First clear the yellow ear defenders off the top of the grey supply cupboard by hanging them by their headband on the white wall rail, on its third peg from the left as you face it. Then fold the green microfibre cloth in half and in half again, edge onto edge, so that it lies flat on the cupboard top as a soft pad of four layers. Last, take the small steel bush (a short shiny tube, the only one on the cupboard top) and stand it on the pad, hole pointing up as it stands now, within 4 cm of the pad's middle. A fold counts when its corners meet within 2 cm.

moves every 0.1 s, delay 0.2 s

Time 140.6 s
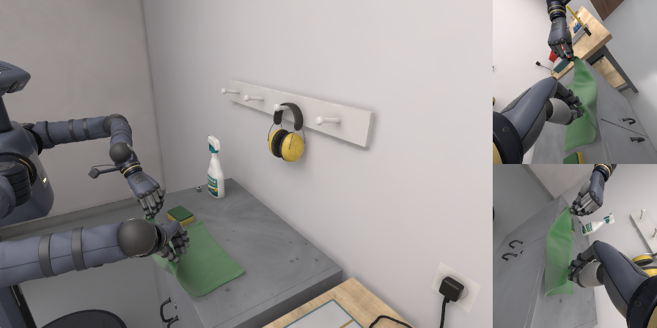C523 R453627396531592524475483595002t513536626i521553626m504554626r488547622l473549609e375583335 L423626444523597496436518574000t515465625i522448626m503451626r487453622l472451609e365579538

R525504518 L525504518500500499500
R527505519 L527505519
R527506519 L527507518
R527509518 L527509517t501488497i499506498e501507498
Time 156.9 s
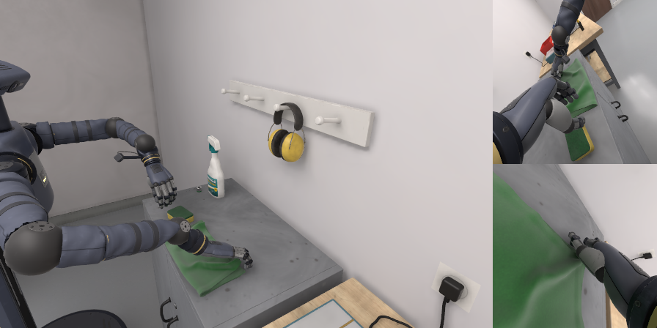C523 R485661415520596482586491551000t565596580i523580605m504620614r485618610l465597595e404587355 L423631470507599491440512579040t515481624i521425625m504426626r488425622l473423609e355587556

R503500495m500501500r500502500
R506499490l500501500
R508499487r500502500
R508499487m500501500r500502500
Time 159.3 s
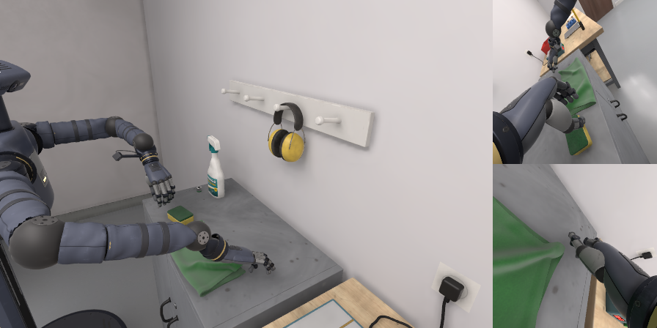C523 R498654404517597486583493555000t565596580i523580605m504628614r484631607l464603595e406585357 L421631473507599490439512579040t515481624i521425625m504426626r488425622l473423609e353587559

R478480506506489507500m500501500r500501500
R485489505504493505500m500501500r500502499l500501500
R493496502m500501500
Rm500501500r500502499
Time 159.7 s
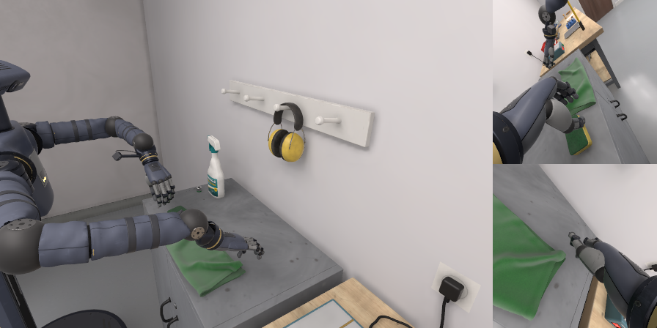C523 R490644406509600497574496567000t565596580i523580605m504629614r484632606l464604595e401583352 L421631473507599490439512579040t515481624i521425625m504426626r488425622l473423609e353587559

R500500500m500501500r500502499l499501500
Rm500501500
Rt504496503i499501504
Rt512472518i499508513m500496503r500498502
Rt502441536i498521517m500487507r501490508l502500503
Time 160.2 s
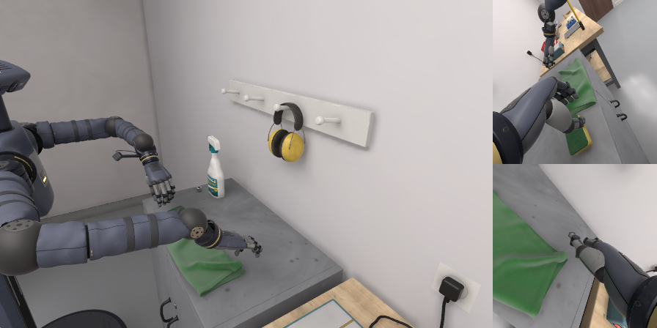C523 R489643406507600497573496568000t565596580i523580605m504631614r484635605l463605594e401583352 L421631473507599490439512579040t515481624i521425625m504426626r488425622l473423609e353587559

Rt470416540i498519514m500485507r503484511l505502505
Rt443419525i499512506m500481508r503480511l508499507
Rt450450508i499502502m500487505l507499504
Rt472475497i500501500r501489505l504497502
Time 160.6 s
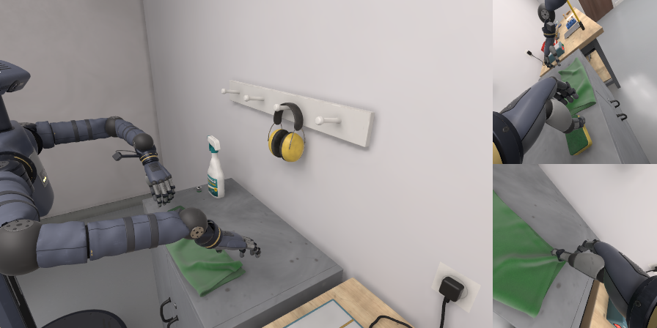C523 R489643406507600497573497568055t567540615i522601623m504620620r485626612l465607597e401583352 L421631473507599490439512579040t515481624i521425625m504426626r488425622l473423609e353587559

Rt491491497i500502499r501493504l501498502
Rt496496499l501499501
Ri500502500
Rr500499500
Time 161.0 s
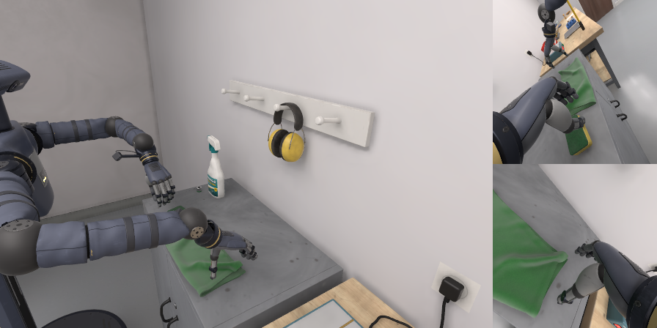C523 R489643406507600497573497568096t517489623i521604624m504607625r487609621l471603603e401583352 L421631473507599490439512579040t515481624i521425625m504426626r488425622l473423609e353587559

hold
Rt500502500i500496501m500497500r500498500l500499501 Lt500498500i500502500m500502500r500502500l500501500
R498500500t500510501i500488501m500489500r500490500l500493504 L501502498500497500500t500496500l500502500
R495501501500499500500t500513501i500487501m500487500r500488500l500492504 L504504495500492501500t500499500i500501500l500499500
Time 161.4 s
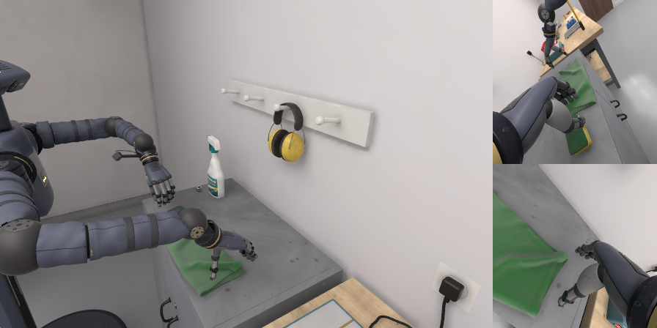C523 R489643406507600497573497568096t515488623i521606624m504607625r487607622l472604602e401583352 L421631473507599490439512579040t515481624i521425625m504426626r488425622l473423609e353587559

R491501500500498501500t500515501i500488500m500487500r500489500l501492504 L506506492499487502500t500499500i500501500l500501500
R489501500500497501500t500513500i500488500m500487500r500488500l501492503 L508507490499484502500
R488501500501497501500t500513500i500488500m500488500r500488500l500492503 L509508490499482502500
R488501501501497501500t500513500i500488500m500488500r500488500l500491502 L509508490499482502500
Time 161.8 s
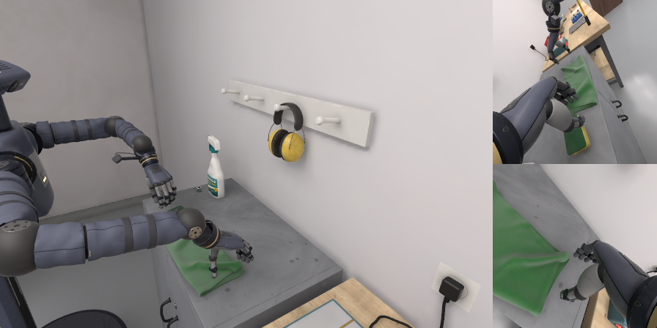C523 R487644406507600497572497569077t515501624i521592625m504593625r488595622l472596606e400583351 L422632471507599491431511572036t515479624i521427625m504427626r488427622l473424609e355586557

R488501501501497502500t500512500i500489500m500488500r500488500l500486501 L509509491499482502500
R488501501500497502500t500501500i500499500m499500500r500493500l500490500 L509509490500482502500
R488501501500497501500t500498500i500499500m499500500r500497500 L509509490500482502500
R489501500501497501500t500502500i500497500m500496500r500496500l500497500 L509509490499482501500
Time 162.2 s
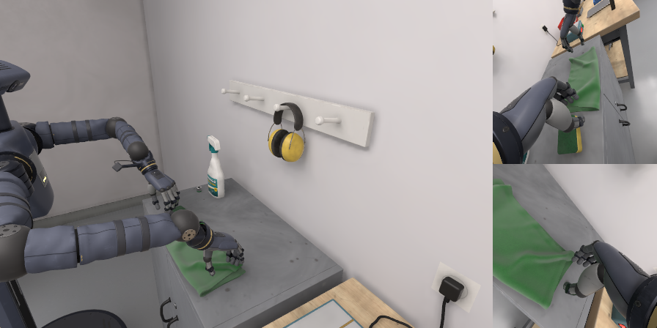C523 R482644407505600499569497572045t515517624i521576625m504578625r488579622l473583610e397584348 L426636467506599491415510551036t515479624i521428625m504428626r488427622l473425609e359586551

R489501500501497501500t500504500m500495500l500497500 L509509490499482501500e508513481
R488500501501497501500t500505500m500495500 L509508490499482502500e509516477
R488500501501497501500i500498500m500499500 L509508490499482502500
R489501500500497502500t499500500i501500500 L509509490500482502500
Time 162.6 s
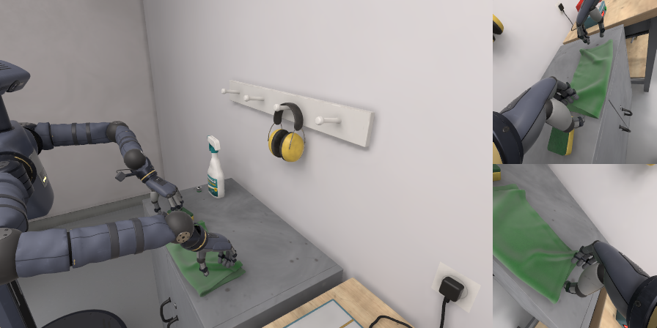C523 R477645407504600499566498575040t515518624i521573625m504574625r488573622l472576609e395584346 L430640462506599491404508527036t515479624i521428625m504428626r488427622l473425609e363590543

R489501501500497502500t500501500i500501500m500499500 L509508490500483502500
R489501501501497501500t500501500i500501500 L508508491500484502500
R491501500 L506507493500487501500
R493500500500498501500 L504505495500490501500
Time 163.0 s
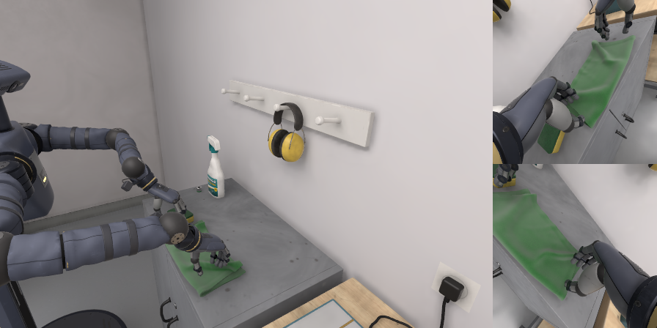C523 R472645407502600500563499578037t515520624i521572625m504573625r488573622l472575609e392585345 L434643458504600492400504501036t515479624i521428625m504428626r488427622l473425609e366594533

R496500501 L503502498500494501500
hold
L500500500
hold
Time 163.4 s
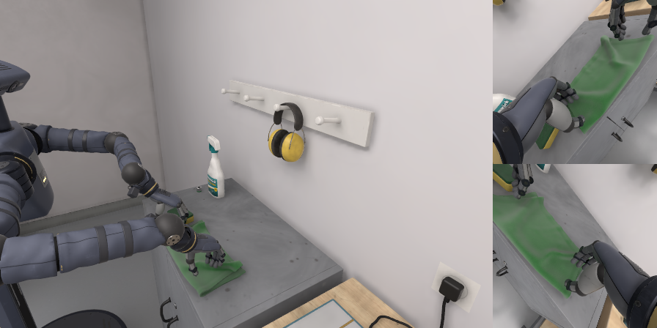C523 R469646407501600501561499580036t515521624i521573625m504572625r488573622l472575609e391585344 L436645456504600492401502485036t515479624i521428625m504428626r488427622l473425609e368595526

L499500500
R500504500 L500504500
R500509500 L500510501
R500515500 L500515501
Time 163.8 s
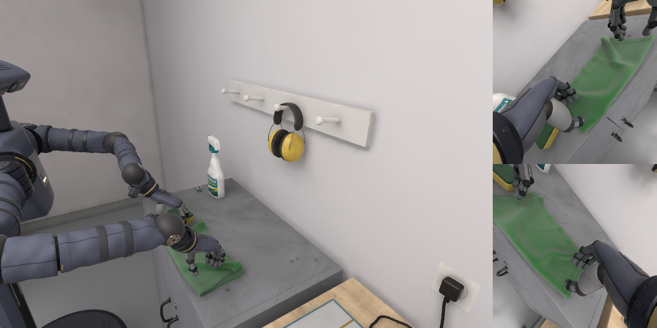C523 R469646407501600501561499580036t515521624i521573625m504572625r488573622l472575609e391585344 L436646456504600492401502485036t515479624i521428625m504428626r488427622l473425609e368595525

R500518500 L500518500499500499500e496518501
R500517500 L500517500e496521499
R499515499500501499500 L500515500e497514499
R499511499 L500511500
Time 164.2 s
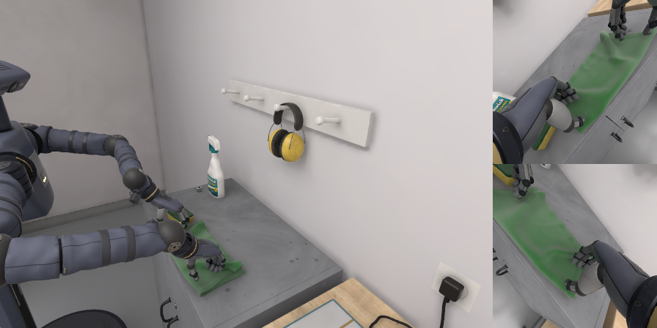C523 R469651407500600501561499580036t515521624i521573625m504572625r488573622l472575609e392585344 L437651456504600492401503485036t515479624i521428625m504428626r488427622l473425609e367599525

R499508500 L499508500
R500505500 L499506500
R500504500
L500504500
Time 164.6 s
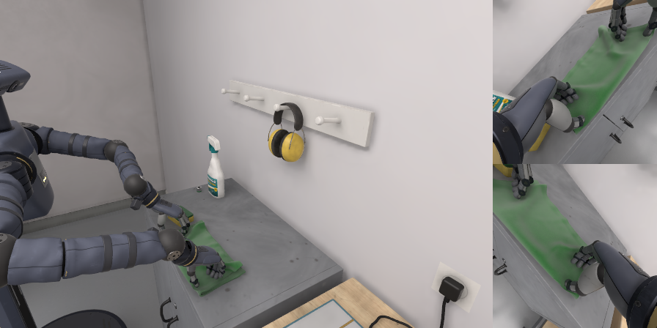C523 R469656407501600501561498579036t515521624i521573625m504572625r488573622l472575609e392585345 L437656456505600491401503485036t515478624i521428625m504428625r488427622l473425609e366604525

Ri500499500m500501501 Lt500501501
hold
Lt500502501
Rt500502500i500498500m500499500r500498500l500499500 Lt500499500i500502500m500502500r500502500l500501500
R501504501t500505500i500495500m500495500r500495500l500495500 L501504500t500495500i500505500m500505500r500506500l500504500
R501504502i500495500m500495500r500495500 L502504501
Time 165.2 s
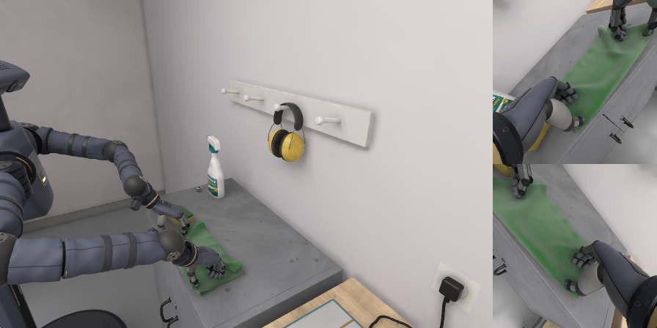C523 R469656407502600501561498579036t515522624i521572625m504572625r488572622l472575609e392585345 L437656456505600491401503485035t515478625i521428625m504428625r488427622l473425609e366604525

R502503502t500505500i500494500m500495500r500495500l500495500 L504503501t500495500i500505500m500505500r500506500l500504500
R502504502t500505500i500494500m500495500r500495500l500495500 L504504501t500495500i500505500m500505500r500506500l500505500
R503504502t500505500i500494500m500495500r500495500l500495500 L504504501t500495500i500505500m500505500r500506500l500505500
R503504502t500505500i500494500m500495500r500494500l500494500 L504503501t500495500i500505500m500505500r500506500l500505500
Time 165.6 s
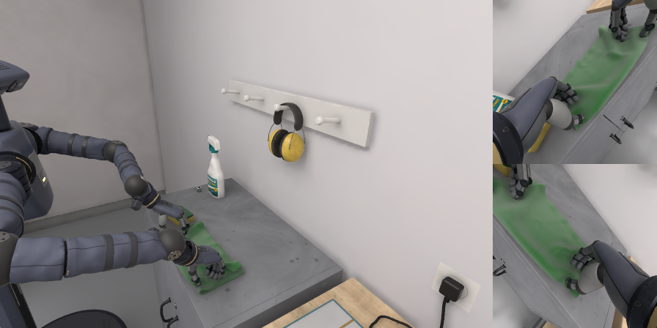C523 R470656408502600501561498579026t515526625i521567626m504566625r488567622l472569609e393585345 L437656456505600491401503485025t515474625i521433625m504433625r488433622l472430609e366604524

R502504502t500505500i500494500m500495500r500494500l500494500 L504503501t500495500i500505500m500505500r500506500l500506500
R502504502t500505500i500494500m500495500r500494500l501494500 L504504501t500494500i500505500m500505500r500506500l500506500
R502505502t500505500i500493500m500495500r500494500l501494500 L504504501t500494499i500506500m500505500r500506499l500506500
R502505502t500506499i500493499m500495500r500494500l500494500 L504504501t500493499i500506500m500505500r500506499l500506500
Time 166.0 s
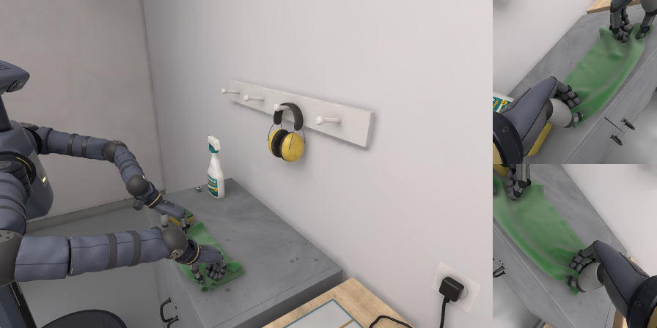C523 R471656409502600501561498579014t515531625i521560626m504560625r488559622l472562609e394585346 L439656456505600491401503485014t515469625i521439626m504439625r488440622l472437610e366604524

R502505502t500507499i500492499m500495500r500494500l500494500 L504504501t499493499i500506499m500505500r500506499l500506500
R503505502t500507499i500493499m500495500r500494499l500494500 L505503501t499496499i500507499m500505500r500505500l500506500
Rt500502500i500493499m500495500r500494499l500494500 L504504501t499499499i500507499m500505500r500505500l500506500
R502505501t500503499i500493498m500494500 L504504501m500506500r500505500l501506500
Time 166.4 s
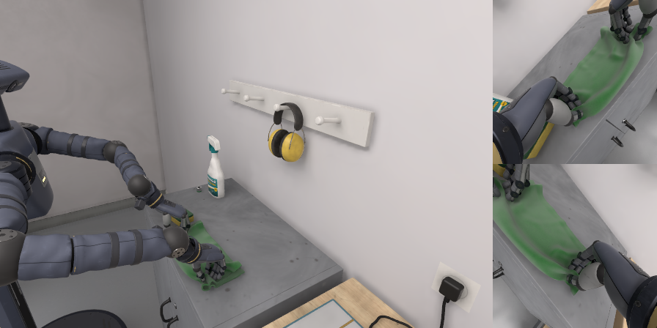C523 R471656410502600501561498579007t515533625i521554626m504555626r488552622l472555610e395585347 L440656456505599491401503485007t516466625i521445626m504444625r488447622l472445610e366604523

Rm500494499 Li500506498m500506499
Rt500510498i499496499m500498499 Lm500506499
R500504499t501516496i499495498m501499498 Lt500491498i499502499m500501499
Rt501520495i499492497m501498498 L500505500t500486497i499504499m501502499
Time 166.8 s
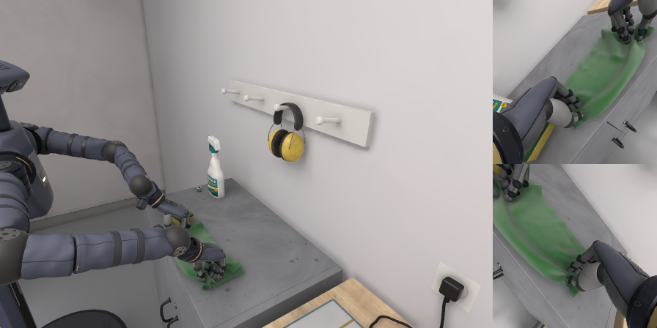C523 R472656411502600501561498579006t515529626i522550625m503550626r487547621l472550610e396585347 L441656456505599491401503485005t515470625i522450625m504449626r487452622l473451610e367604523

R501504499t502519495 Lt501482495i499506498m501503498
Rm500496498
Li499507497
hold
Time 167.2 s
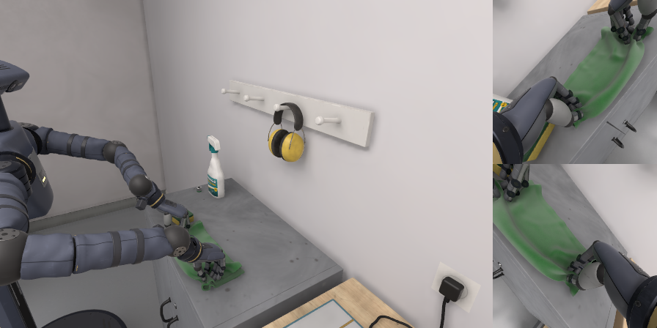C523 R472656411502600501561498579004t515532626i522551626m504552626r487547621l472549609e396585347 L441656456505600491401503485004t516468625i521450625m504448626r487452622l473451610e367604523

hold
R502499500501500500500 L503499501500500500500
R504491501 L504492502500500499500
R507481502503502498500 L507482504500499496500
R509472504506503495500t502518495 L508472505500499493500
R510468505507504493500 L509468506500499491500m500505498
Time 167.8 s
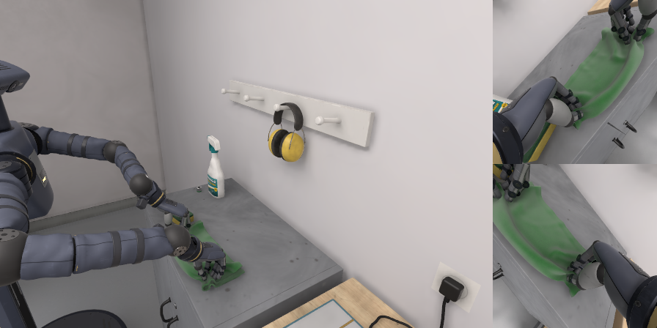C523 R472655411502600502561498579003t515533625i522551626m504552626r487547621l472549609e396585347 L442655457505599491401504485004t515468625i521450625m504448626r487453622l473451610e367603523

R513468507507504493500 L512468508500499490500e501485508
R518472509507505494500m501495498 L518472511500499489500
R522475511508505494500 L522475513500499489500
R524480513508504493500 L525480514500499490500
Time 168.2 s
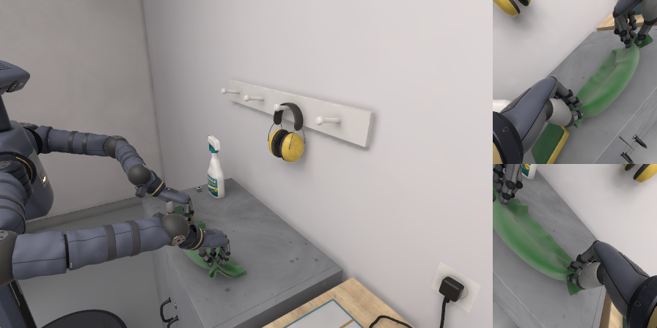C523 R477643413510599510565486575003t514534626i522551626m504552626r487547621l472549609e394585346 L446643459517598492403516484003t515467625i521449625m504448626r487453622l473451610e367598526

R526482514508504493500 L526482515500499490500
R526485514507505494500i498490496 L526485515500499490500
R526487513506504494500 L526487515500499491500e500495501
R523489512504503495500 L523490513500499494500
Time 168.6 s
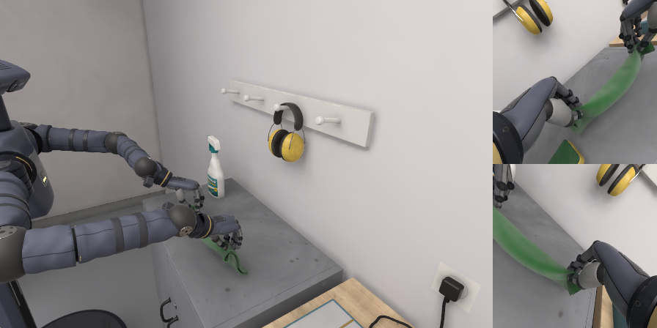C523 R488633419520596521567471568003t514534625i522551626m504553626r488547621l472549609e397584348 L457633465532594492406530483003t515467625i521449626m504448627r487453622l473451610e367595528

R518492509 L518492510
R510495506 L510495505
R503498502
R500499500
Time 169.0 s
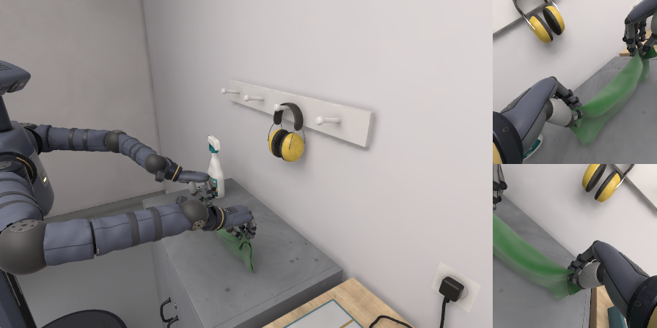C523 R498628424527593525568463563003t514535625i521552626m504553626r488547621l472549609e403584353 L467629470540591493409538482003t515466625i521449626m504448627r487453622l473451610e368593527

hold
L500500501
hold
hold
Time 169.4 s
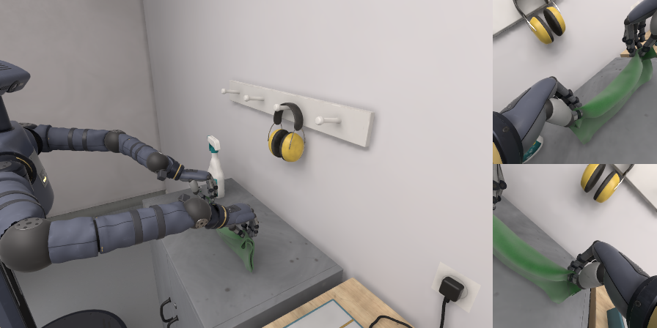C523 R499628424527593525568463563003t514535625i521552626m504553626r488547621l472549609e404584354 L468628471540591493410538482003t515466625i521449626m504448627r487453622l473451610e368593526

hold
hold
hold
hold
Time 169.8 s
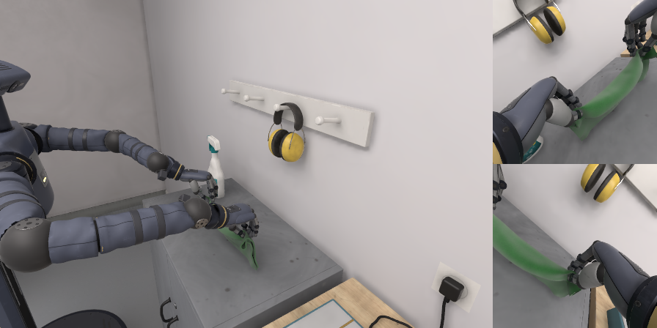C523 R499628424527593525568463563003t514535625i521552626m504553626r488547621l472549609e404584354 L468628471540591493410538482003t515466625i521449626m504448627r487453622l473451610e368593526

hold
hold
hold
hold
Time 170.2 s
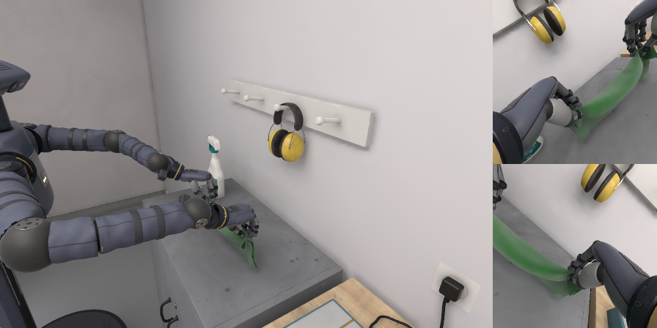C523 R499628424527593525568463563003t514535625i521552626m504553626r488547621l472549609e404584354 L468628471540591493410538482003t515466625i521449626m504447627r487453622l473451610e368593526

hold
hold
hold
hold
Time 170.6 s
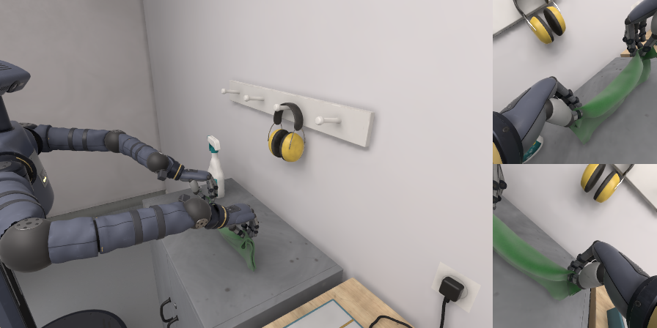C523 R499628424527593525568463563003t514535625i521552626m504553626r488547621l472549609e404584354 L468628471540591493410538482003t515466625i521449626m504448627r487453622l473451610e368593526

hold
hold
hold
hold
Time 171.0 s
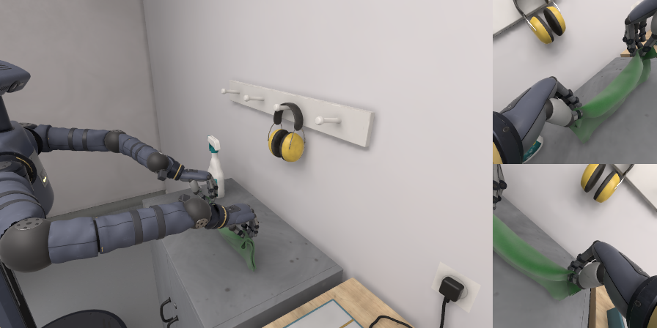C523 R499628424527593525568463563003t514535625i521552626m504553626r488547621l472549609e404584354 L468628471540591493410538482003t515466625i521449626m504448627r487453622l473451610e368593526

hold
hold
hold
hold
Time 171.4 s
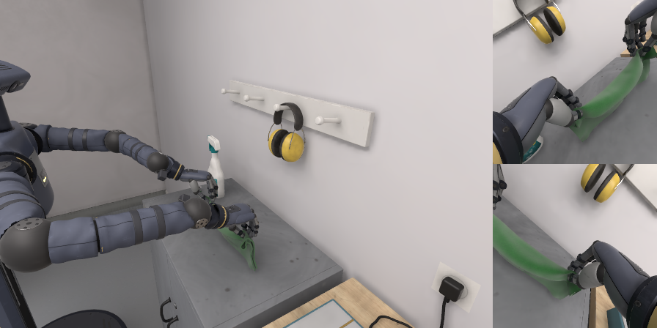C523 R499628424527593525568463563003t514535625i521552626m504553626r488547621l472549609e404584354 L468628471540591493410538482003t515466625i521449626m504447627r487453622l473451610e368593526

hold
hold
R497504499 L497504499
R494509497 L494509497
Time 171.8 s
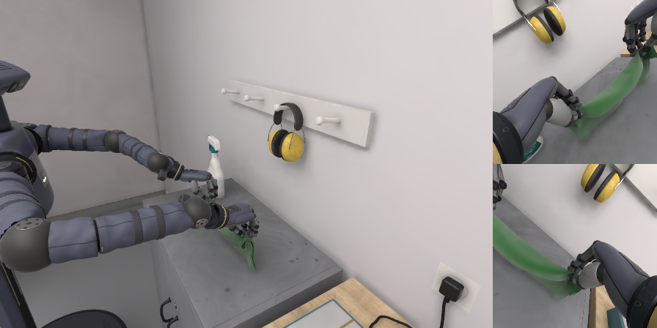C523 R499628424527593525568463563003t514535625i521552626m504553626r488547621l472549609e404584354 L468628471540591493410538482003t515466625i521449626m504447627r487453622l473451610e368593526

R491514494499499502500 L490514495500500502500
R488516493497498503500 L488516493500501504500
R486516492496497504500 L486517491500501506500
R485516491495496505500 L485517491500501507500
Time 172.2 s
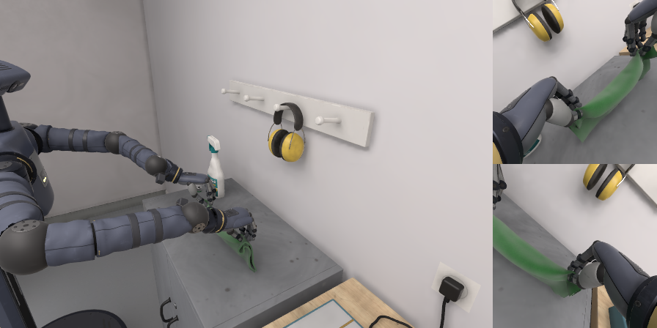C523 R497632423526593525568464563003t514535625i521552626m504553626r488547621l472549609e402585353 L466631470539592493409538482003t515466625i521449626m504448627r487453622l473451610e367595527

R484517491494496505500 L484516490500501508500e501501496
R484517491494497505500 L485516491500501508500
R484517491494497505500 L484517491500500508500
R484517491495496506500 L484517491500500508500
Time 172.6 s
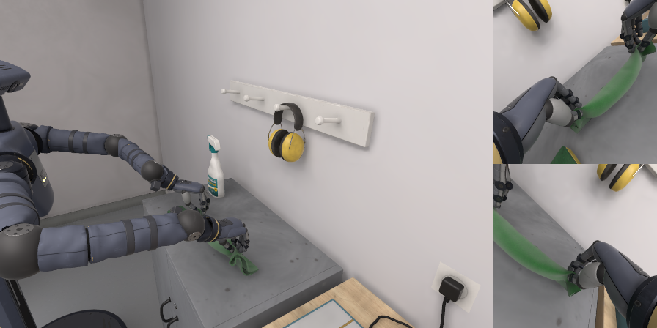C523 R490639419519596519567473569003t514534625i521552626m504553626r488547621l472549609e400585351 L460639466530595492406528483003t515466625i521449626m504448627r487453622l473451610e367597526

R485517492495496505500 L485517490500501508500
R485517492494496505500 L485517490500501508500
R484517491494496506500 L484517491500501508500
R484516491494497506500 L484516491500501508500
